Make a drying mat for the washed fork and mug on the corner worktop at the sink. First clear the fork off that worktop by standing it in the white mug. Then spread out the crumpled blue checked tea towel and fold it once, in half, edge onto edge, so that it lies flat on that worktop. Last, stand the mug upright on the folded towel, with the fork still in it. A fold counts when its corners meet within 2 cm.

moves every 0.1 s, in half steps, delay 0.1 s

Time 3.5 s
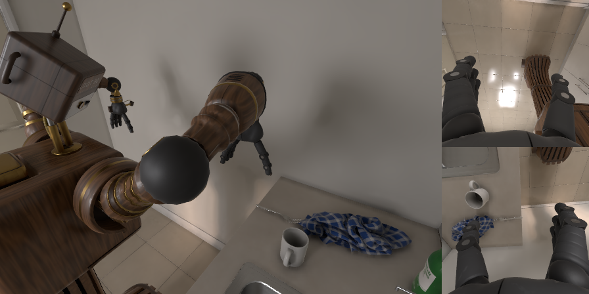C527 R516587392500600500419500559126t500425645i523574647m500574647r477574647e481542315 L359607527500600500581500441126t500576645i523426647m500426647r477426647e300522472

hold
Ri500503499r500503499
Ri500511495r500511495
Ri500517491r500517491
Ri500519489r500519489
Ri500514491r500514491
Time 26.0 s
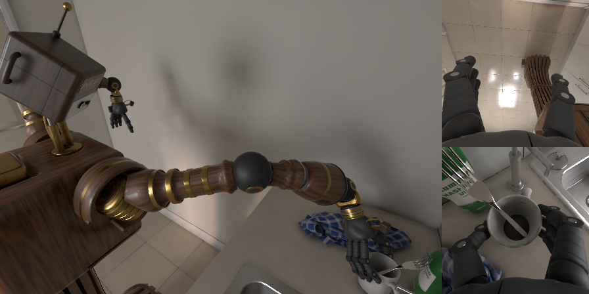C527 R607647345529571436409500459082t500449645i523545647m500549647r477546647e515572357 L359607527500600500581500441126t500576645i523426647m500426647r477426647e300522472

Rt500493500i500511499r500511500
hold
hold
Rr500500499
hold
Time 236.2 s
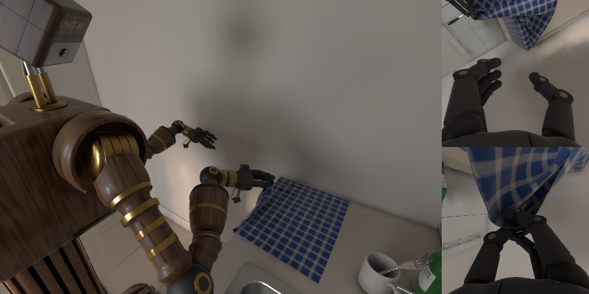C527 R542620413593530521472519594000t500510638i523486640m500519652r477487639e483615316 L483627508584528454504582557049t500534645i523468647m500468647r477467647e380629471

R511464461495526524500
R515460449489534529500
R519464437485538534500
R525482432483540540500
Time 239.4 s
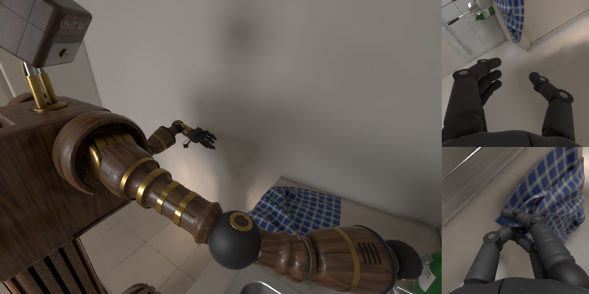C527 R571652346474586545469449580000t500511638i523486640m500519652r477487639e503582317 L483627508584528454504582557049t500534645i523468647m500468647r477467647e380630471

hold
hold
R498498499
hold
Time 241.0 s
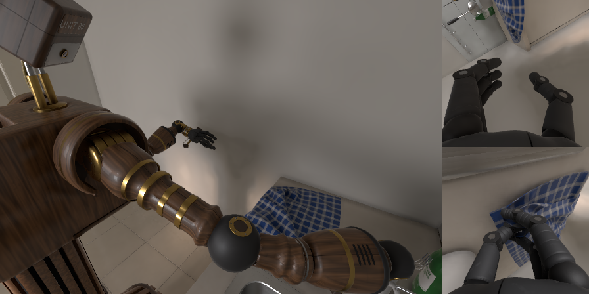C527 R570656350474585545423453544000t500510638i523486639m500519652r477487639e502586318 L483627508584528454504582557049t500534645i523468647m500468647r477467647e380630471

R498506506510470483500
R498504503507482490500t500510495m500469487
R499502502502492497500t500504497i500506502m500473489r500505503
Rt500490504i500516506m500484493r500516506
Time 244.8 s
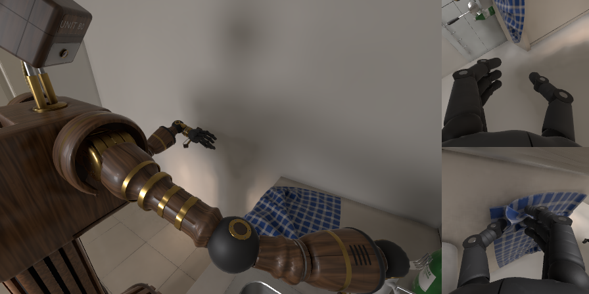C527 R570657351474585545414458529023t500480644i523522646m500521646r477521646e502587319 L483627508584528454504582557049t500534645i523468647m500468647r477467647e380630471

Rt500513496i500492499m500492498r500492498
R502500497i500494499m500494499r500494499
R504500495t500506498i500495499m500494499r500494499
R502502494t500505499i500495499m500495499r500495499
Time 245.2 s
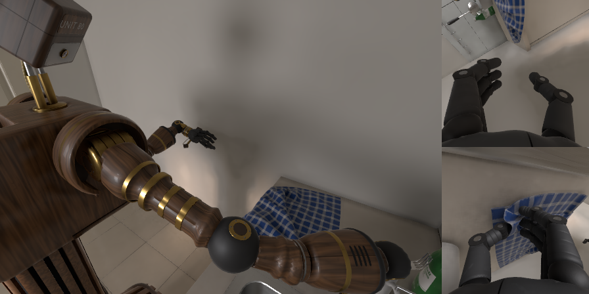C527 R571657350474585545414458529003t500492640i523514644m500512644r477513644e503588320 L483627508584528454504582557049t500534645i523468647m500468647r477467647e380630471

R502504494t500505499m500496499r500496499
R502502494i500496500m500496500r500497500
Rt500504499i500497500r500497500
Rt500504499i500497500m500495499r500497500
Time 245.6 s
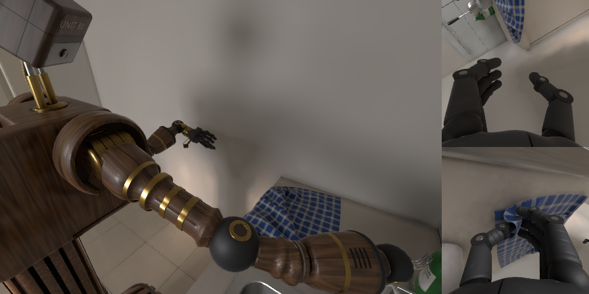C527 R571658349474585545414458529000t500494640i523509644m500511645r477509644e503589321 L483627508584528454504582557049t500534645i523468647m500468647r477467647e380630471

R500498500t500505499i500497500m500494499r500497500
Rm500494498
R498498499499504502500t500506498i500497500m500493498r500498500
R498498496496510505500m500492498r500497500
R498494493495522511500t500506497i500497499
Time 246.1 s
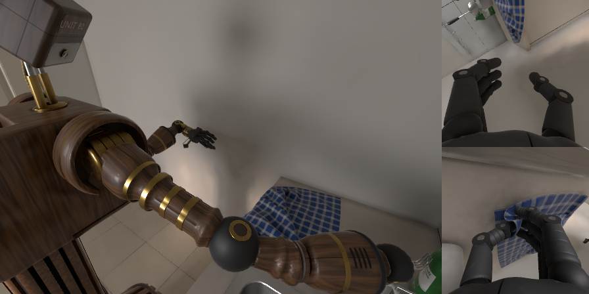C527 R571658349474585545415458531000t500495641i523507644m500511646r477506644e503588320 L483627508584528454504582556049t500534645i523468647m500468647r477467647e380630471

R496492492489536519500t500507497m500491497
R492492487483550527500i500497499r500498499
R489494485481562533500
R489500485482564534500m500491497
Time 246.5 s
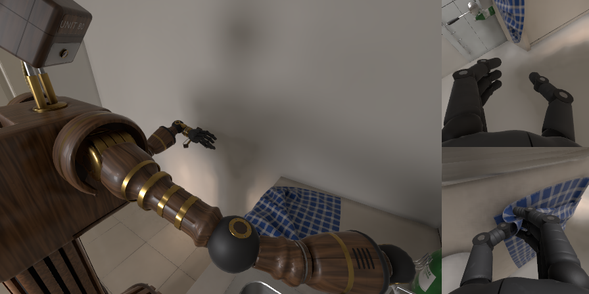C527 R570657347474586545438450560000t500495641i523505644m500511646r477504644e502583317 L483627508584528454504582556049t500534645i523468647m500468647r477467647e380630471

R491502486483556530500t500507497r500499500
R494504488488542523500m500490497
R496502492492528514500t500507497
R497502498497516508500t500506497m500491496
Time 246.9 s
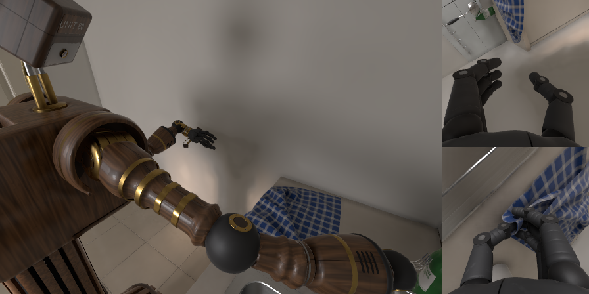C527 R568657344474585546476449582000t500496641i523503643m500511647r477503643e502581315 L483627508584528454504582557049t500534645i523468647m500468647r477467647e380630471

Rt500501500i500503502m500494498r500503502
Rt500491503i500509503m500501499r500509503
Rt500489503i500510503m500503500r500511503
Rt500488504i500508502
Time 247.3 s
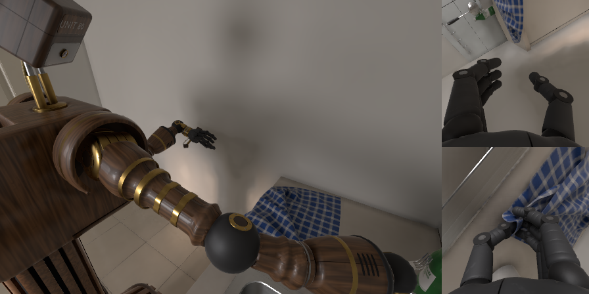C527 R568657344474585546481449584001t500493643i523508645m500511647r477507646e502581315 L483627508584528454504582557049t500534645i523468647m500468647r477467647e380630471

Rt500492502
Rt500496501
Rt500499500
Rt500497500i500504500m500503500r500503500
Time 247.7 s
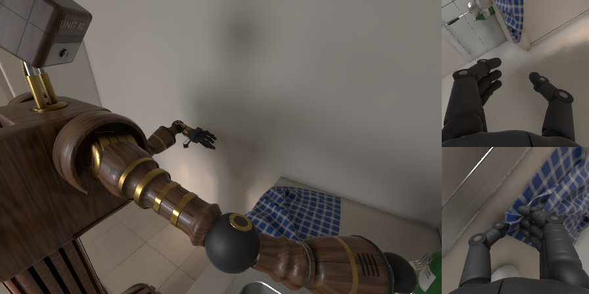C527 R568658344474585546481449584016t500482645i523516647m500516647r477516647e502581315 L483627508584528454504582557049t500534645i523468647m500468647r477467647e380630471

hold
Ri500503500
hold
Rt500498500i500502500m500503500r500503500
Ri500502500
Ri500502500
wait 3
R498498499497498500500t500498500i500502500m500501500r500501500
R500496497492498501500t500496500i500503500m500503500r500503500
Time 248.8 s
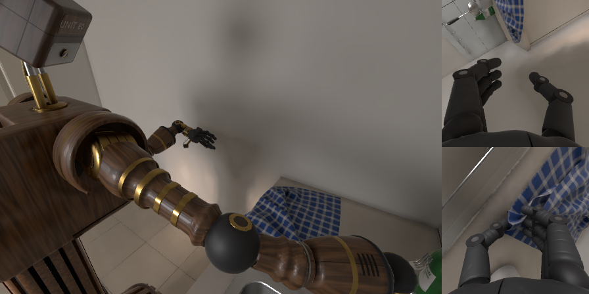C527 R568658344474585545480450584022t500480645i523519647m500519647r477519647e502581315 L483627508584528454504582557049t500534645i523468647m500468647r477467647e380630471

R500496497484498501500
R500494497480496500500i500503500m500503500r500503500
R501490496471492499500t500497500i500503500m500503500r500503500
R501486496463490500500t500497500i500503500m500503500r500503500
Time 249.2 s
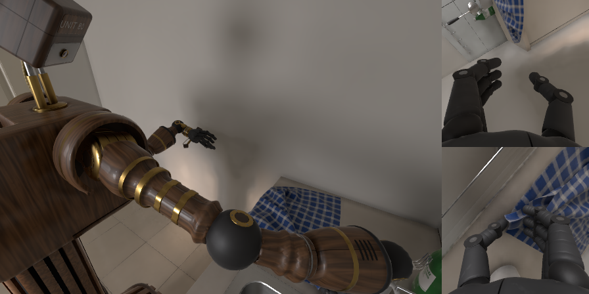C527 R568657343472591530477464590029t500476645i523522647m500522647r477523647e503578316 L483627508584528454504582557049t500534645i523468647m500468647r477467647e380630471

R501478498454490499500t500496500i500504500m500504500r500503500
R500468503448490494500
R497458515448488487500i500502500
R490454527447486484500
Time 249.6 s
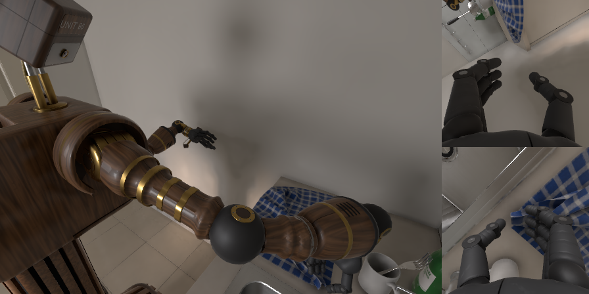C527 R568650343477597492469501595036t500473645i523526647m500526647r477525647e504575317 L484627508584528454504582557049t500534645i523468647m500468647r477467647e380630471

R486452537452488477500
R483456550461488472500
R478464553467486471500
R477466558472486467500
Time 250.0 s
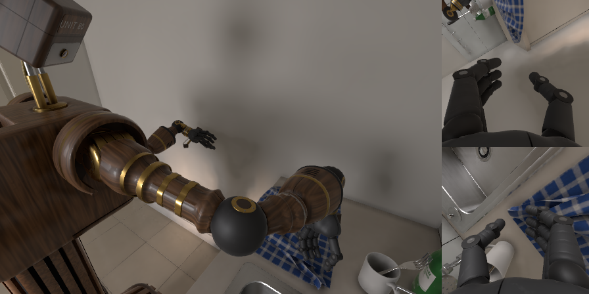C527 R565640352499591459464537585036t500472645i523526647m500526647r477525647e504575317 L483627508584528454504582556049t500534645i523468647m500468647r477467647e380630471

R475468561478484459500
R470472565484482454500
R468476564489482450500
R468482564499482450500
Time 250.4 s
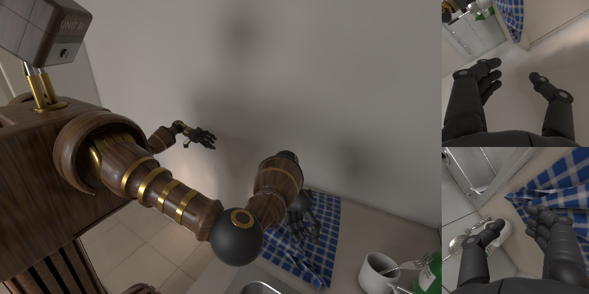C527 R560634366535579450471560575036t500472645i523526647m500526647r477525647e503583318 L483627508584528454504582556049t500534645i523468647m500468647r477467647e380630471

R470488562505480452500
R470492562511478451500
R465498561518476451500
R461500563524476453500
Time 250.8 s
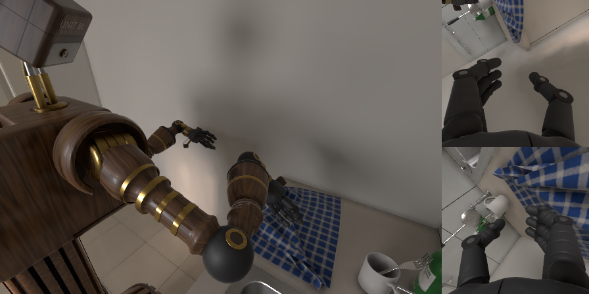C527 R553631381570563465482562576036t500472645i523526647m500526647r477525647e498594317 L484627508584528454504582556049t500534645i523468647m500468647r477467647e380630471

R458502564529474454500
R455504561535472456500
R452508559541470458500
R444510553541470461500
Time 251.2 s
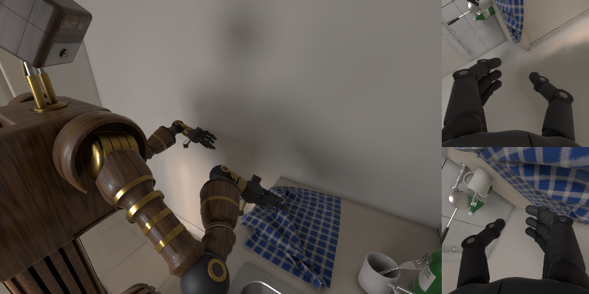C527 R544632396591540496484545588036t500472645i523526647m500526647r477525647e483612313 L483627508584528454504582556049t500534645i523468647m500468647r477467647e380629471

R436510547540470462500
R432510542542470464500
R429516532537472470500
R429524525532476474500
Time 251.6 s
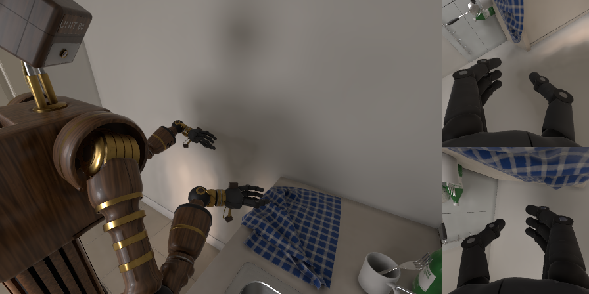C527 R529633405596513524474522594036t500472645i523526647m500526647r477525647e452629308 L483627508584528454504582556049t500534645i523468647m500468647r477467647e380629471

R430530521529478477500
R429540515522480484500
R434548509515484489500
R438556504516486492500
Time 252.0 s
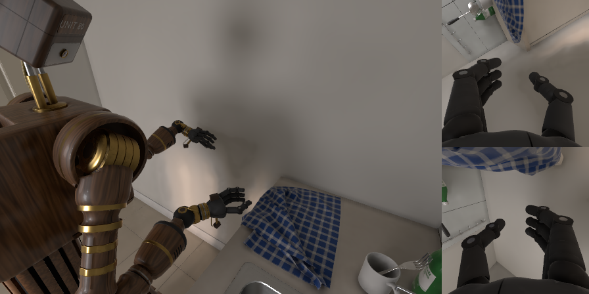C527 R514640409593494537464510593036t500472645i523526647m500526647r477525647e421635311 L483627508584528454504582556049t500534645i523468647m500468647r477467647e380629471

R442570495515490493500
R449580488514492495500
R462578484514494495500
R475572484515494493500
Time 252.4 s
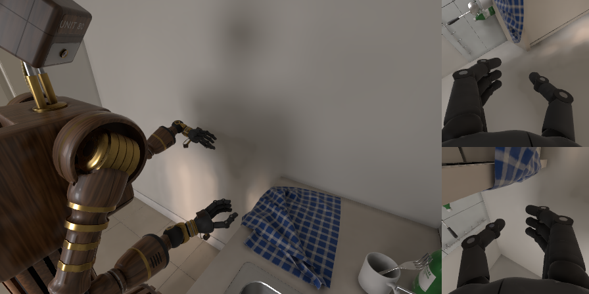C527 R502656407590486541459501591036t500472645i523526647m500526647r477525647e406635316 L483627508584528454504582557049t500534645i523468647m500468647r477467647e380630471

R486560485516494492500
R494548488515496489500
R496536492514496488500
R495526496511494491500
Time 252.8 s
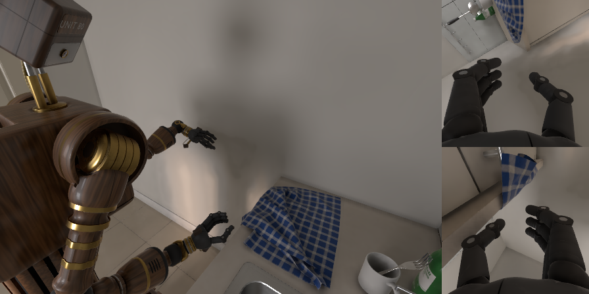C527 R500667404587474542455494589036t500472645i523526647m500526647r477525647e407638320 L483627508584528454504582557049t500534645i523468647m500468647r477467647e380630471

R496516499508496493500
R497508498505498496500
R498502499
hold
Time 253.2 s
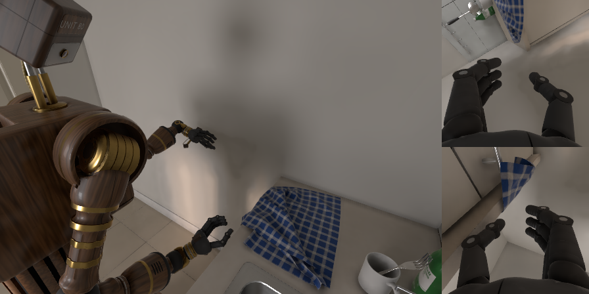C527 R499669404585469543453491588036t500472645i523526647m500526647r477525647e409639321 L483627508584528454504582557049t500534645i523468647m500468647r477467647e380630471

hold
R500502500 L500502500
R500512500e501510498 L500512500e500510500
R500528500e501528498 L500528500e500528500
R500542500e500540500 L500542500e500540500
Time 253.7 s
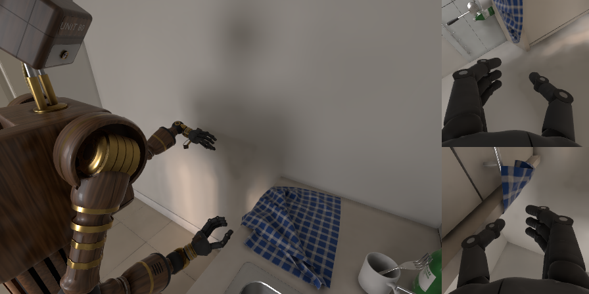C527 R499673404585469543453491588036t500472645i523526647m500526647r477525647e409642322 L483631508584528454504582557049t500534645i523467647m500468647r477467647e380632471

R500548500e502542501 L500546500e500542500
R500544500e502540501 L500544500e500540500
R498534499e500538497 L500534500e502538501
R498518499e498526493 L498518499e502528501
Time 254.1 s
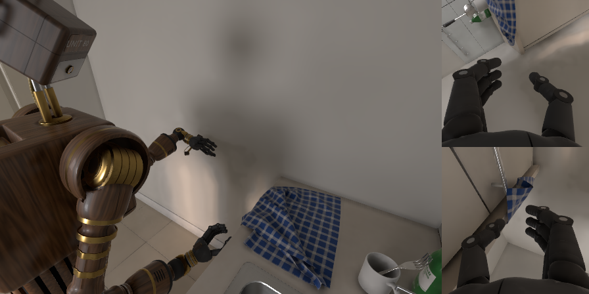C527 R499682404585469543453491588036t500472645i523526647m500526647r477525647e409651322 L484640508584528454504582556049t500534645i523467647m500468647r477467647e380642471

hold
hold
hold
hold
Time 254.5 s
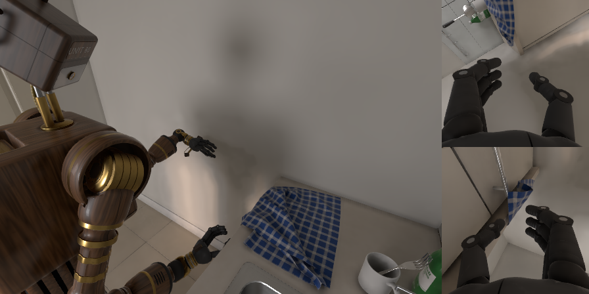C527 R499683404585469543453492588036t500472645i523526647m500526647r477525647e409652321 L483641508584528454504582557049t500534645i523467647m500468647r477467647e380643471

R504498501500498500500t500501500i500499500m500499500 L500500500
R510496503500494500500t500503500i500497500m500497500r500498500
R519494504502492501500t500505498m500497499r500497499
R528490503502488501500t500503500i500497500m500496500r500497500
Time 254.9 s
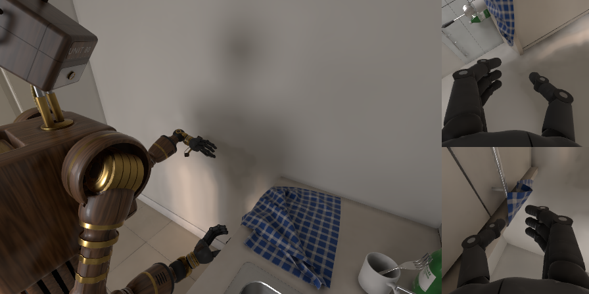C527 R502682405583469546449491586033t500474645i523524647m500524647r477524647e412652320 L483641508584528454504582556049t500534645i523467647m500468647r477467647e380643471

R538486506502484501500t500506498i500497499m500497499r500497499
R546486509503482502500t500501500i500498500m500498500r500499500
R544488517503486502500i500499500
R538490526502492501500
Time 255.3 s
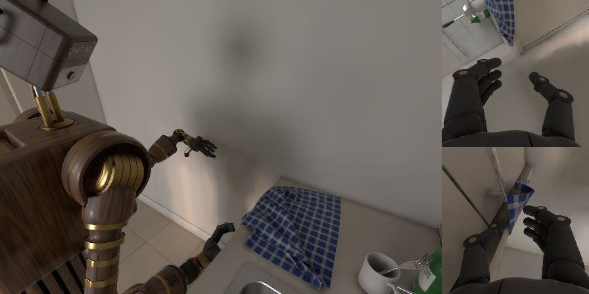C527 R511679407578469555440489579027t500477644i523522647m500522646r477522646e424652316 L484641508584528454504582557049t500534645i523467647m500468647r477467647e380643471

R526492532
R513498529
R506500519t500504499i500498499m500498499r500498499
R503500512t500502500i500497500m500497500r500497500
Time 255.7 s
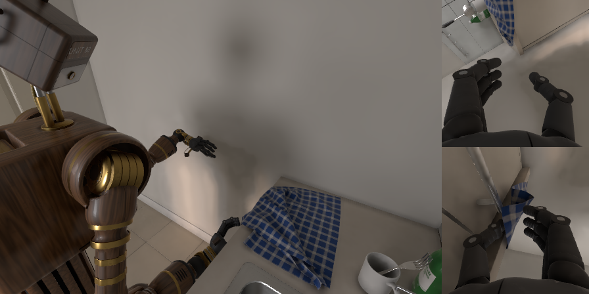C527 R515678413577469556439488578027t500477644i523522646m500522646r477522646e427654320 L483641508584528454504582556049t500534645i523467647m500468647r477467647e380643471

R500500507t500504500i500495500m500496500r500496500
R496500502t500503501m500496501r500496501
R495498504i500496500m500496500r500496500
R495498504t500504500i500495500m500495500r500495500
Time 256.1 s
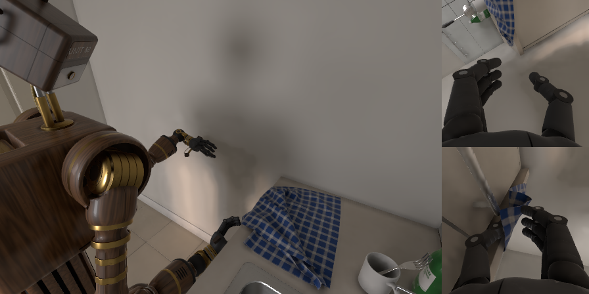C527 R515679415577469556439488578019t500481645i523517646m500517647r477518647e426655321 L483641508584528454504582557049t500534645i523467647m500468647r477467647e380643471

R495498504t500505500m500495500r500495500
R496500502t500505500i500495500m500495500r500495500
R497500500t500504500i500495500m500495500r500495500
Rt500505500i500495500m500495500r500495500
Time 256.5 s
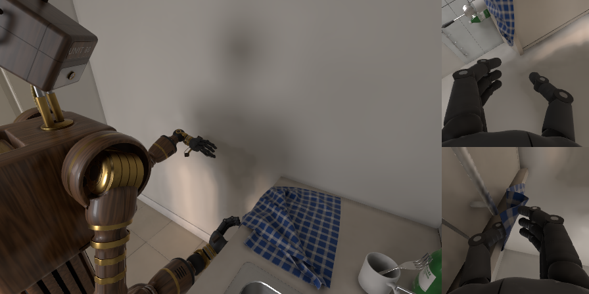C527 R514679415577469556439488578009t500485645i523512647m500512647r477512647e425655321 L483641508584528454504582557049t500534645i523467647m500468647r477467647e380643471

Rt500505500i500495500m500495500r500495500
Ri500495500m500495500r500495500
Rt500505500i500495500m500495500r500495500
Rt500505500i500495500m500495500r500495500
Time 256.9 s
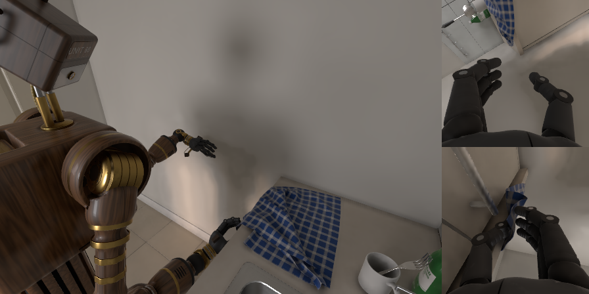C527 R514678415577469556439488578000t500489645i523506647m500507647r477507647e425655321 L483641508584528454504582557049t500534645i523467647m500468647r477467647e380643471

Rt500505500i500495500m500494500r500495500
Rt500506500i500495500m500493499r500494500
Rt500506498i500498499m500494498r500497499
Rt500515493i500494497m500489495r500493497
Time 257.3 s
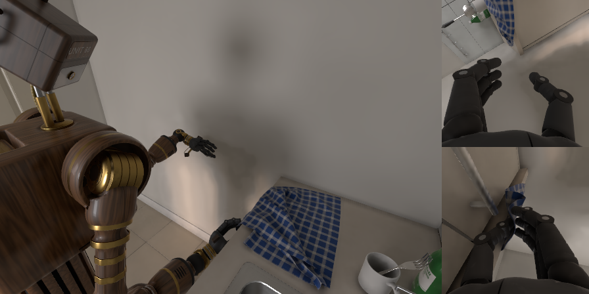C527 R514678415577469556439488578000t500490647i523501647m500507649r477501647e425655321 L483641508584528454504582557049t500534645i523467647m500468647r477467647e380643471

Rt500523488i500490495m500484493r500490495
Rt500524486i500489495m500482492r500490495
R496494502505498506500t500523487i500493497
R492488507511498515500
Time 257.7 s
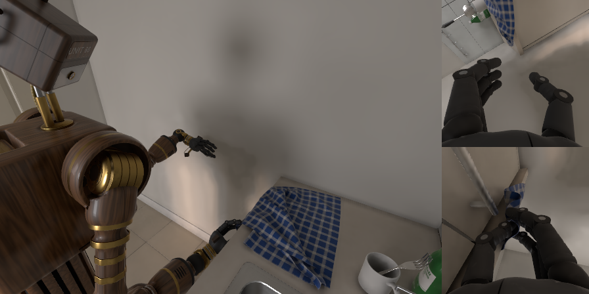C527 R513678415577470556438486577000t500496644i523492642m500510650r477492642e425655321 L483641508584528454504582557049t500534645i523467647m500468647r477467647e380643471

R487478515523496529500t500519489
R482468521534496542500
R485458521539498548500
R491452516542502551500
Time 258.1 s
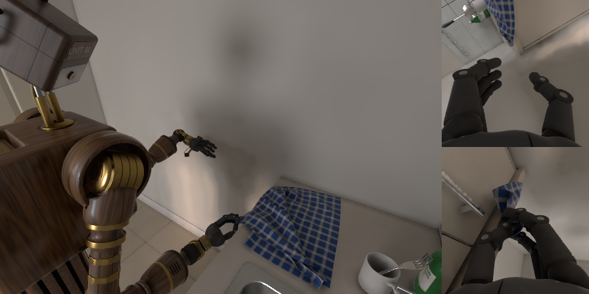C527 R511672419584481552446451569000t500497644i523491642m500511650r477491641e417654321 L483641508584528454504582556049t500534645i523467647m500468647r477467647e380643471

R498448513543502549500
R503450510540504544500
R505456506534506538500
R504468505524504528500
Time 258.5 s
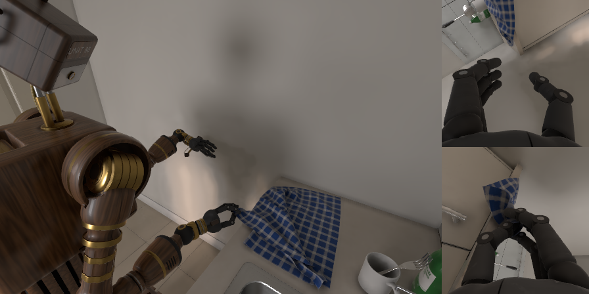C527 R511661421589496545471418550000t500498644i523491642m500512650r477491641e413654323 L483641508584528454504582556049t500534645i523467647m500468647r477467647e380643471

R503482502515502516500
R503492500
hold
hold
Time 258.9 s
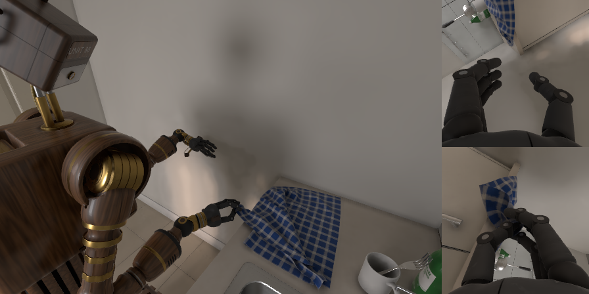C527 R511659422590499544477413545000t500498644i523491642m500512650r477491641e414655323 L483641508584528454504582557049t500534645i523467647m500468647r477467647e380643471

hold
R506496499500498500500
R514490498
R526482494503496500500
R538474493504494501500
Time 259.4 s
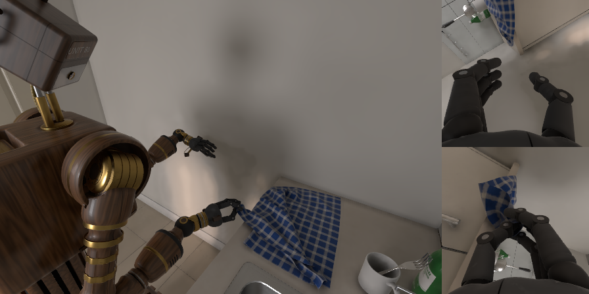C527 R514657421589499545477413544000t500498644i523491642m500512650r477491641e421654320 L483641508584528454504582556049t500534645i523467647m500468647r477467647e380643471

R551462495503492502500
R562452500503492502500
R574444507504496505500
R584440514506502509500
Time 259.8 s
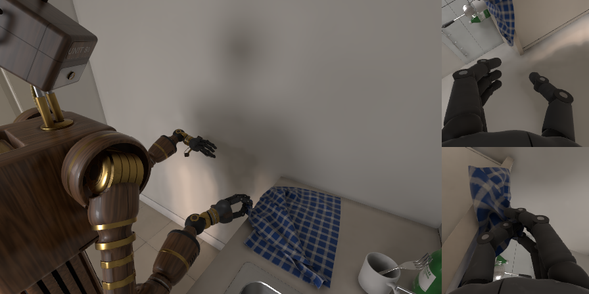C527 R526649421586499551476412540000t500498644i523491642m500512650r477491641e451644310 L483641508584528454504582557049t500534645i523467647m500468647r477467647e380643471

R593446516506508512500
R599460513504514515500
R605478505503520520500
R607496499503522522500
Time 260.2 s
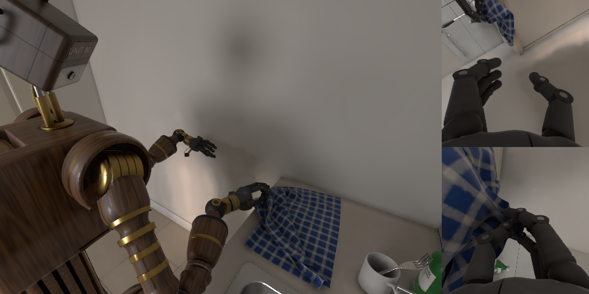C527 R548638424589506545488408538000t500498643i523491642m500512650r477491641e475636317 L483641508584528454504582557049t500534645i523467647m500468647r477467647e380643471

R606510498504522525500
R606518501503520527500
R606524508504518528500
R605526512506518529500
